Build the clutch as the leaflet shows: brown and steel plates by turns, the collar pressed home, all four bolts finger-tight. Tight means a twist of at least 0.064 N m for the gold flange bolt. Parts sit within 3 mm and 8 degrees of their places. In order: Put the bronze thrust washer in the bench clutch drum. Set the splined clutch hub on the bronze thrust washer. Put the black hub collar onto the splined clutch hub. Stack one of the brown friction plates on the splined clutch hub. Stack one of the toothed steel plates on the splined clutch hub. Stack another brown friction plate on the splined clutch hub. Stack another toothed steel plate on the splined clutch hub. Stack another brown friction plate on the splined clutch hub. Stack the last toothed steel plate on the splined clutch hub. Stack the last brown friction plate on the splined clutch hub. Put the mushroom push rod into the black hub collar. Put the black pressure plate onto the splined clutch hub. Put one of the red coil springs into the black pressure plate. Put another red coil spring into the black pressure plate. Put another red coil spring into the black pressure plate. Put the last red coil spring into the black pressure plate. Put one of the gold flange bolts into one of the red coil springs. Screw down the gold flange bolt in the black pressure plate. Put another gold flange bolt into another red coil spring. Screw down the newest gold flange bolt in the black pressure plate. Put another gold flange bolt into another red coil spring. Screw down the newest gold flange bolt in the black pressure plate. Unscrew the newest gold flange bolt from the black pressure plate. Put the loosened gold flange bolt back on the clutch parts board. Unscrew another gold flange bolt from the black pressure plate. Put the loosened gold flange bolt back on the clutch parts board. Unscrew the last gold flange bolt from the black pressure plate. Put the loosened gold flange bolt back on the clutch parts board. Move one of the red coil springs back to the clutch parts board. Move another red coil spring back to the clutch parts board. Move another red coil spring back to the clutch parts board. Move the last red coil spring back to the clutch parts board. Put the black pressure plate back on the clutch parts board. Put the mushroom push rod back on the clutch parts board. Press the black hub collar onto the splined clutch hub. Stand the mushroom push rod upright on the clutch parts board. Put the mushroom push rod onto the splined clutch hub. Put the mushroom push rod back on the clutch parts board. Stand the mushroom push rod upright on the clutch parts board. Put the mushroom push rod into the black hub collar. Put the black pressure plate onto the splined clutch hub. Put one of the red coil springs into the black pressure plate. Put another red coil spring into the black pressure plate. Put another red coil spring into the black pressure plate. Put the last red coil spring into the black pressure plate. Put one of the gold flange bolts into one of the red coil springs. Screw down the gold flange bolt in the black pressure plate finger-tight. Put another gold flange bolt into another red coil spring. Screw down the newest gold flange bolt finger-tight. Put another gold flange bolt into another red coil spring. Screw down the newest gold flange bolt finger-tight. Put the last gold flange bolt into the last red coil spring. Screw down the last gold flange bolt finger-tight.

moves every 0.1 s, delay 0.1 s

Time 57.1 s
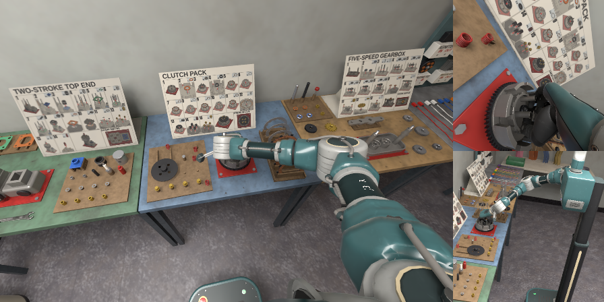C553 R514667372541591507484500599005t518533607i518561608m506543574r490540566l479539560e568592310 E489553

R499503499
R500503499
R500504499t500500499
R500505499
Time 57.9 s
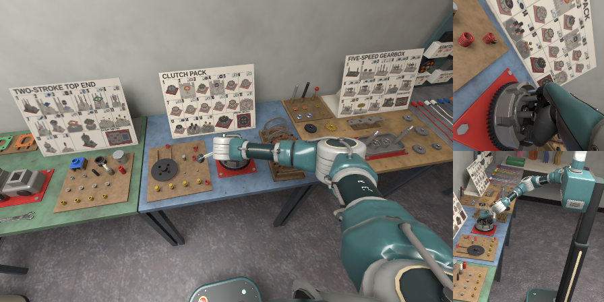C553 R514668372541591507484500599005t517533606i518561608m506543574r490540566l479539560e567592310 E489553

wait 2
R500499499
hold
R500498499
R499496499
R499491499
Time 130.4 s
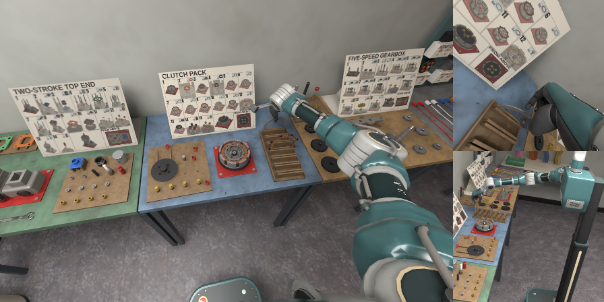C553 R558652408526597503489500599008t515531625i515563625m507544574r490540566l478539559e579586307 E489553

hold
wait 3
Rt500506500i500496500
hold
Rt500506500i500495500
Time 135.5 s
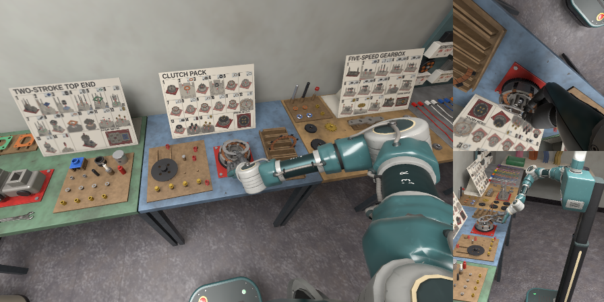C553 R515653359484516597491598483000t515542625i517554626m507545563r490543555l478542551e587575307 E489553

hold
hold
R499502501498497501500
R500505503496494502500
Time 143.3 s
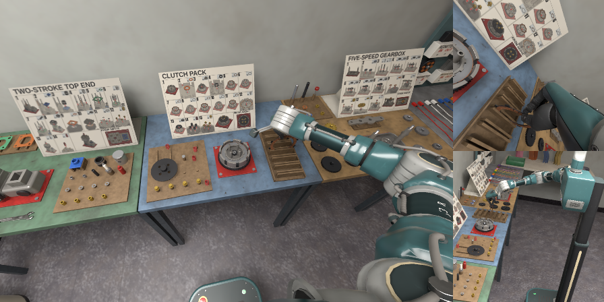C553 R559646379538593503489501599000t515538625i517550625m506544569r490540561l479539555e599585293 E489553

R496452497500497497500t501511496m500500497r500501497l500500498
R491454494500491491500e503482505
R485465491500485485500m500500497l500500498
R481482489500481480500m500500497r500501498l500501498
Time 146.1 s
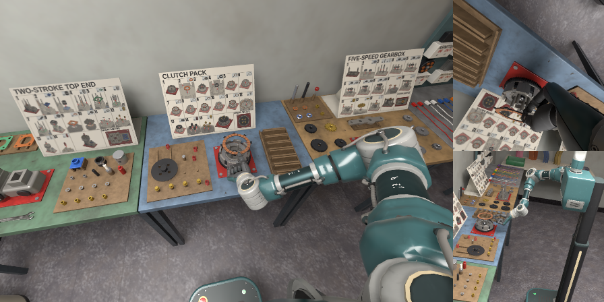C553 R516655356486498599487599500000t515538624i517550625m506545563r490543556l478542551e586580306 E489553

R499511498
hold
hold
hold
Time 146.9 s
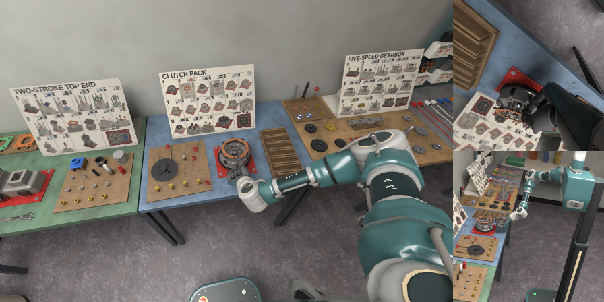C553 R515660356483501599488599497000t515538624i517550625m506545563r490543556l478542551e585583306 E489553

R500504500497499501500
R499504499
R499505499e497500502
R499505499
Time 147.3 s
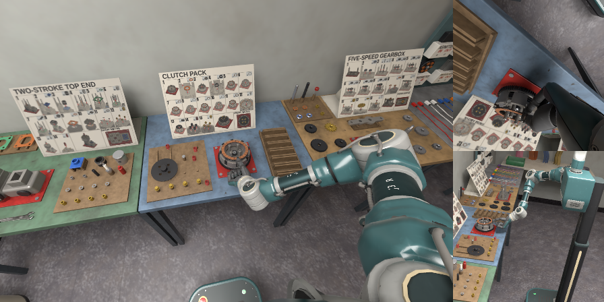C553 R515662356482503598487599494000t515538624i517550625m506545563r490543556l478542551e585583306 E489553

R499504499500500500500
R499505499
R500505499
hold
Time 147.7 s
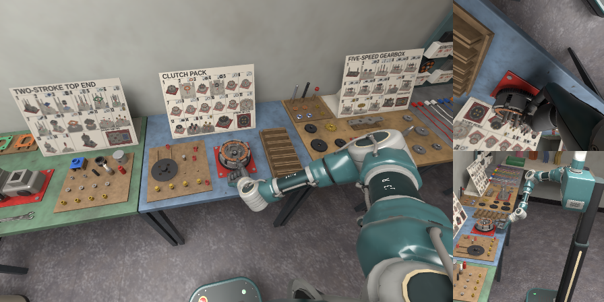C553 R515664356482503598487599494000t515538624i517550625m506545563r490543556l478542551e584583306 E489553

hold
hold
Rt501506499i500499500
R500499498t500499500i500501500
R501498492
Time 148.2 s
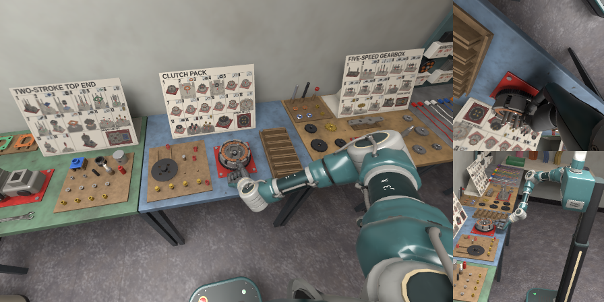C553 R515665356482503598487599494000t515537625i517551625m506545563r490543556l478542551e584584306 E489553

R502497485t500498499i500501500
R503493481t500499500i499503501
R502487481t500496500i499508502m500499502r500499502l500499501
R501479484i498511501m500499506r500498504l501498503
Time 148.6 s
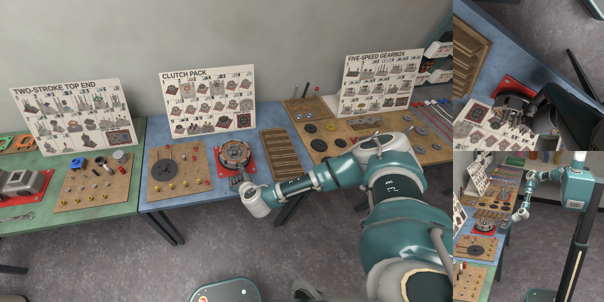C553 R516662349482503598487599494000t515534625i517552626m506544563r490543556l478542551e587583304 E489553

R501475488t500499500i499507500m500500507r500499503l501498506
R500482493t500502500i500503499m500500506r500499506l501499503
Rt500503500m500501504l500500502
Rm500500502r500499505l500500502
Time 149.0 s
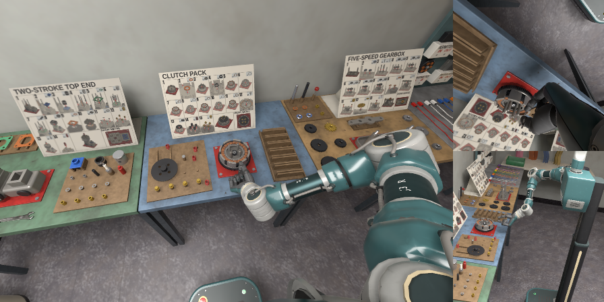C553 R517655346482504598487599494002t515534625i516558626m506544571r490541562l478540556e590580304 E489553

Rm500500502r500500502
R499497499r500500502
R499485499m500500502l500500502
R500472499e508482501
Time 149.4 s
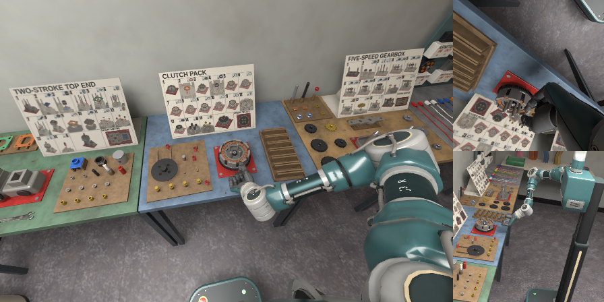C553 R517652346482503598487599494001t515535625i516558625m506544573r490540566l478540558e591579303 E489553

R500465499m500499501
R499467499l501499501
R499479499
hold
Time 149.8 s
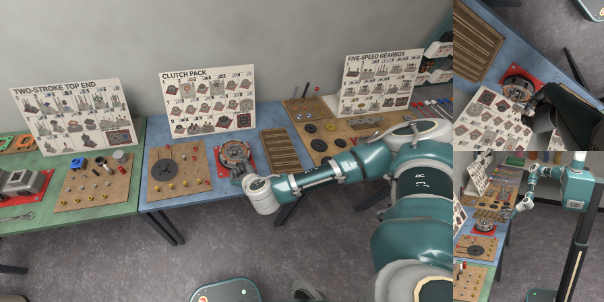C553 R517640346482503598487599494000t515535625i516558625m506543574r490540566l478539560e594572303 E489553

R499499499
hold
hold
B507501500
B518503499
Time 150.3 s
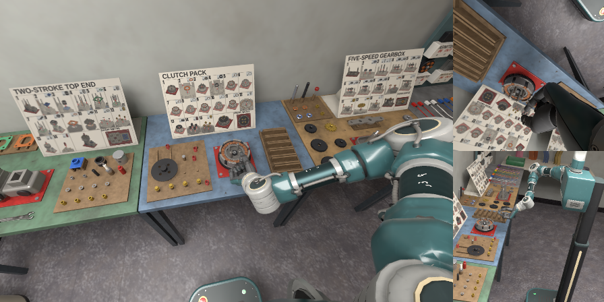C553 R517640346482503598487599494000t515535625i516558625m506543574r490540566l479539560e594572304 E489553

B530505498
B538507498
B543507499
B544507499
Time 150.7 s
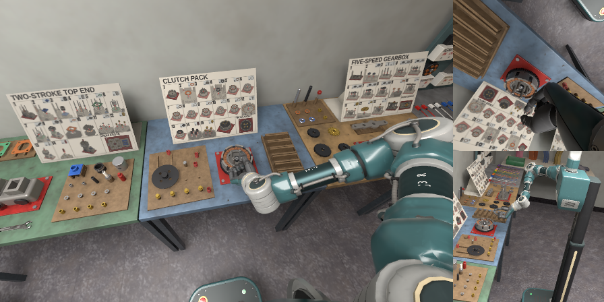C553 R517640347482503598487599494000t515535625i516558625m506543574r490540566l479539560e593572306 E489553

B540507498
B532506498
B521503499
B509501500
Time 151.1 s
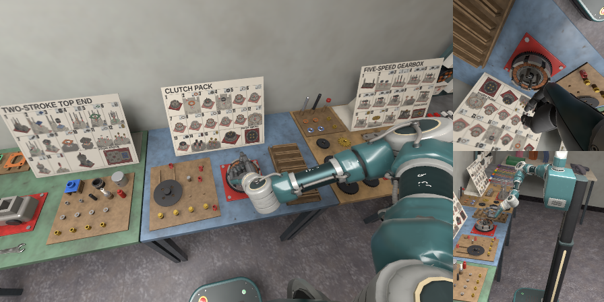C553 R517640346482503598487599494000t515535625i516558625m506543574r490540566l479539560e595572302 E489553

hold
hold
hold
hold
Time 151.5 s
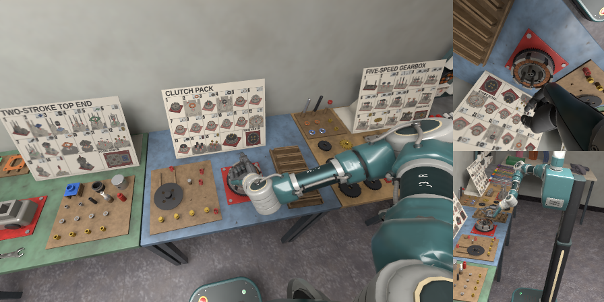C553 R517640346482503598487599494000t515535625i516558625m506543574r490540566l479539560e594572304 E489553

hold
hold
hold
hold
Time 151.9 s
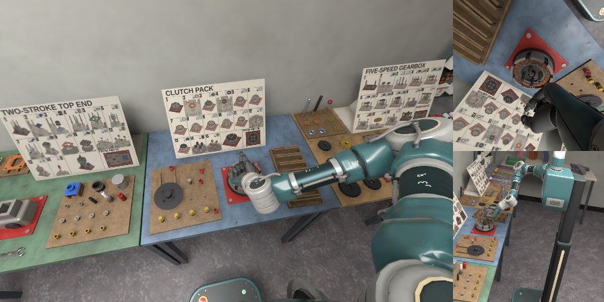C553 R517640346482503598487599494000t515535625i516558625m506543574r490540566l479539560e594572303 E489553

hold
R493493498494508507500t500498500i499502500
R485488498489517515500t500493500i499508500
R478492497487520518500t500492500i499508500
R476500497486520517500
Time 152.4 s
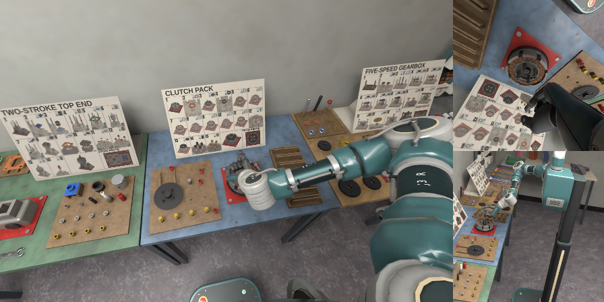C553 R514637346493510599475596489004t515533625i516560625m506543574r490540566l479539560e592572305 E489553

R475505497486521517500
R474507497486521518500
R474508497487520518500
R474508498487520517500
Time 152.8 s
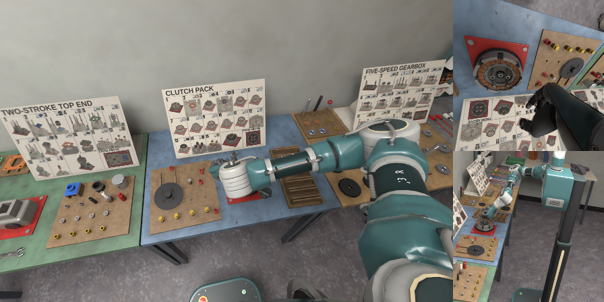C553 R504640345521534592443580483012t515527625i515566625m506543574r490540566l479539560e581579310 E489553

R474508498487520517500e482511505
R475508498487520518500
R475508498487520518500
R476508498486519518500
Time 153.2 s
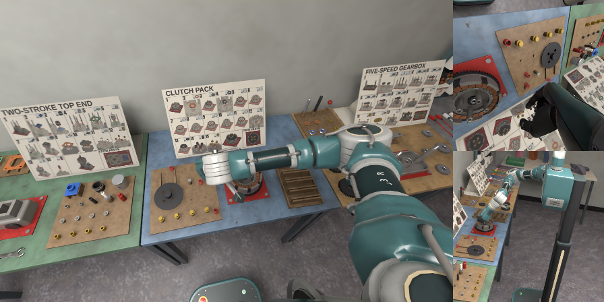C553 R495645344533555577423562489012t515527625i515566625m506543574r490540566l479539560e575583311 E489553

R476507499487519518500
R476508500487520517500
R477509499487520517500
R477509499487520518500
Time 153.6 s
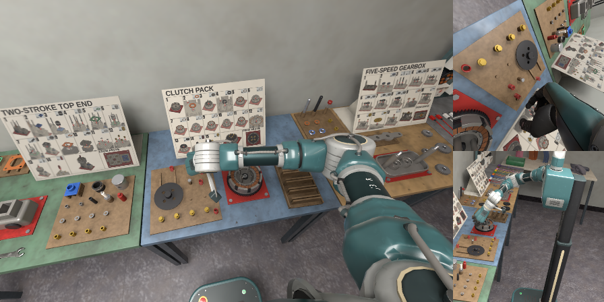C553 R485649343535577552408539505012t515527625i515566625m506543574r490540566l479539560e570590311 E489553

R477509499487520518500
R478509499487520518500
R479510499487520518500
R480512499487520518500e495517490
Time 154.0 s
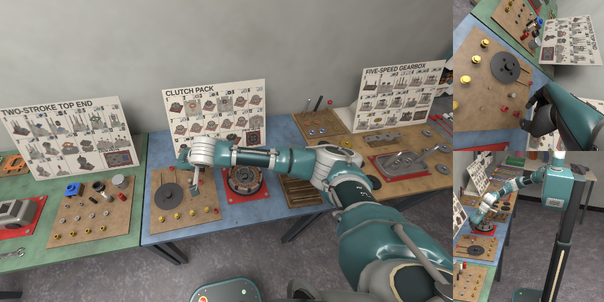C553 R475654343524594526406517528012t515527625i515566625m506543574r490540566l479539560e566598307 E489553

R484515500487520517500
R489517500488518516500
R494511499493511511500
R498504498498504504500
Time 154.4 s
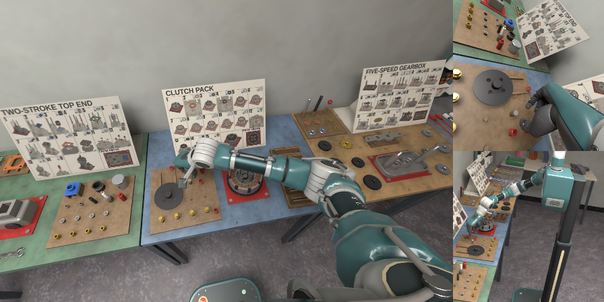C553 R467661342502600501417501555012t515527625i515566625m506543574r490540566l479539560e565607301 E489553

hold
hold
R497511499
R496522500
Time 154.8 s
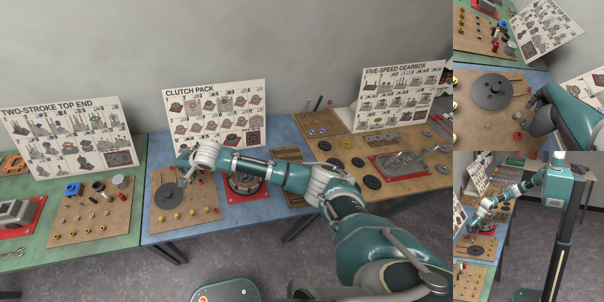C553 R467661342500600500418500557012t515527625i515566625m506543574r490540566l479539560e565607301 E489553

R497523500
R499516499500500500500
R500509498
hold
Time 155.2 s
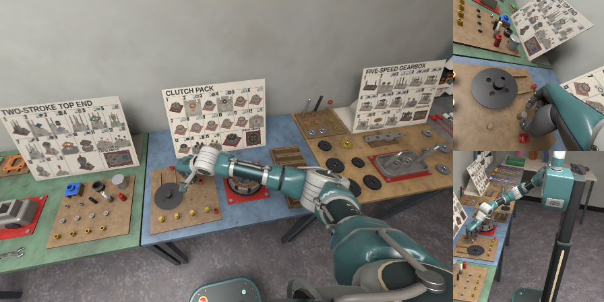C553 R466670342500600500417500556012t515527625i515566625m506543574r490540566l479539560e562610299 E489553

hold
hold
Rt500506500i500495500
hold
Rt500506500i500494500
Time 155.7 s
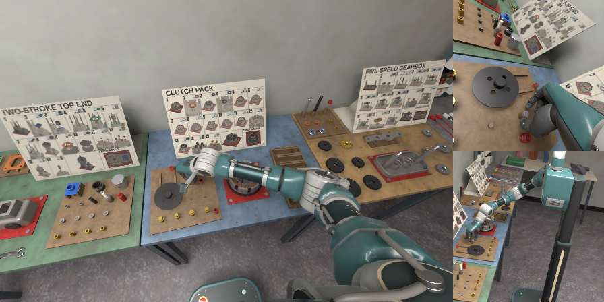C553 R466671342500600500417500556008t515530625i515563626m506543574r490540566l479539560e562610299 E489553

Rt500505500i501494500
Rt500505500i501494500
Rt500503499i500497499
Rt501507497i501493497m500500498r500500498l500500498
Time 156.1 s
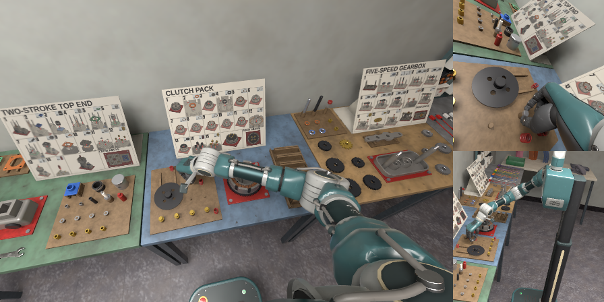C553 R466671342500600500417500556003t515534625i516559626m506543574r490540566l479539560e562610299 E489553

Rm500500497r500500497l501500497
R499494499t501509498i501492498m500500497r500500497
R500484499m500500497r500500497l501500497
R508475499500497500500
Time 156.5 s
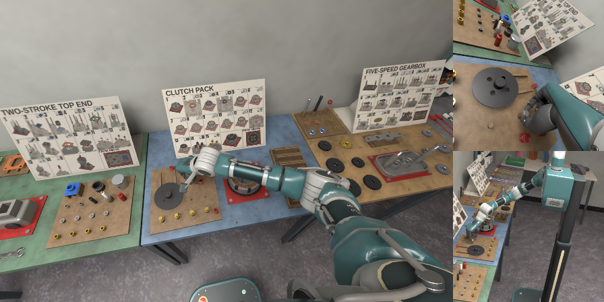C553 R466669342500600500417500556002t515534624i516559626m506543571r490540563l479539557e562610299 E489553

R523471499500491500500m500500497r500500497l500500498
R537474500500485500500
R545481501500482500500m500500497r500501498l500501498
R549486501499480499500
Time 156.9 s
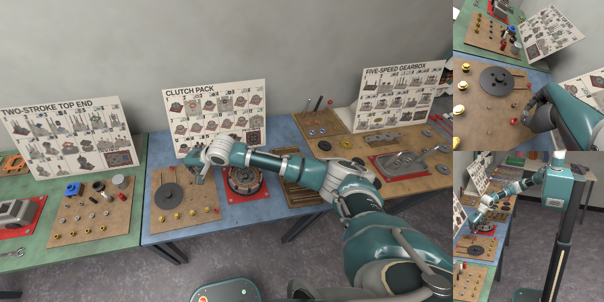C553 R478658342500600501410500543002t515534625i516559626m506544568r490540560l479539555e573603301 E489553

R550488500499480499500
R551489501500480500500m500501498r499501499l500501499
R551489501500480500500
R550491501499480500500
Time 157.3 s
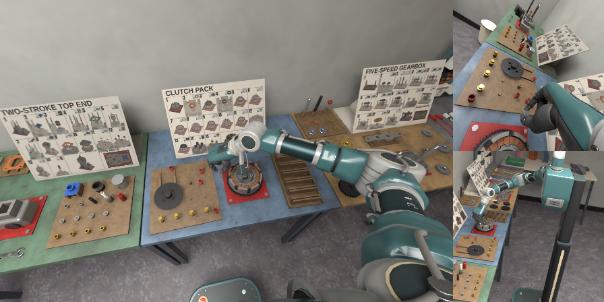C553 R499653343500600501401500515002t515534625i516559626m506544566r490541559l479541553e589591298 E489553

R549496501499480500500
R542506500499483499500
R530516500499487499500
R517517500500492499500
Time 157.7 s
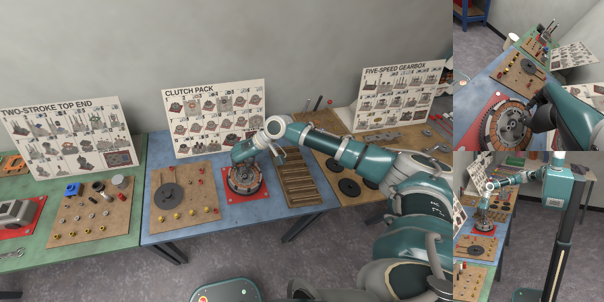C553 R519654343500600500401500487002t515534625i516559626m506545565r490541558l478541553e597587293 E489553

R507509499500497500500
hold
hold
hold
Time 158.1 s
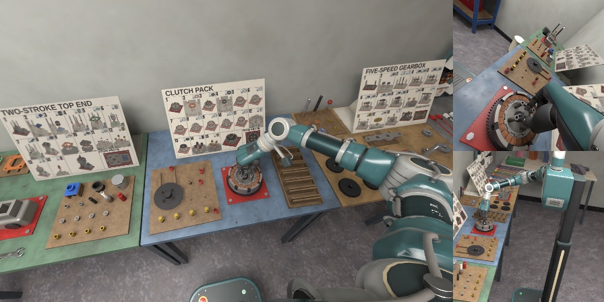C553 R522657343500600500401500484002t515534625i516559626m506545565r490541558l478541553e598588292 E489553

R499501500
R498503500
R498504500
R498504500501500500500
R498505499
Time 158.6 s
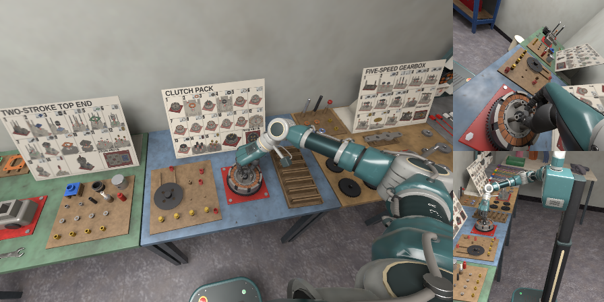C553 R521658343500600500401500484002t515534625i516559626m506545565r490541558l478541553e597588293 E489553

R499505499e499500501
R499505499e499499501
R499505499
R499505498
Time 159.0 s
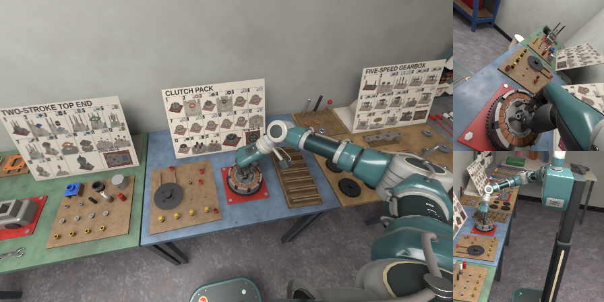C553 R521660344500600501401500484002t515534625i516559626m506545565r490541558l478541553e596589293 E489553

R500505499
R500505499
R499505499
R499503499
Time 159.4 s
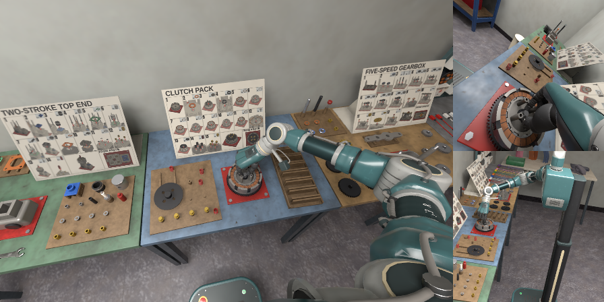C553 R521663344500600501401500484002t515534625i516559626m506545565r490541558l478541553e596590293 E489553

hold
hold
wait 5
R499499498t501506498i501494498
R499498498t500502499i500498499
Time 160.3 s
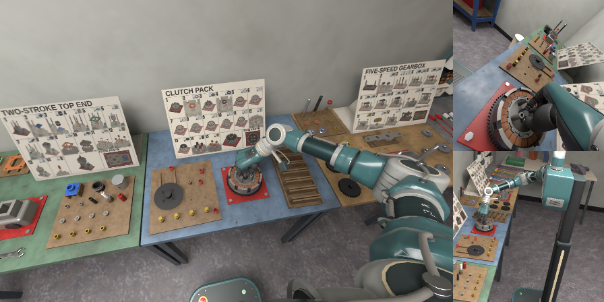C553 R521664344500600501401500484002t515534625i516559626m506545565r490541558l478541553e596590293 E489553

R499498499t500499500i500501500
R499496499t500499500i500501500
R499492499t500498500i500502500
R500486499t500498500i499502500
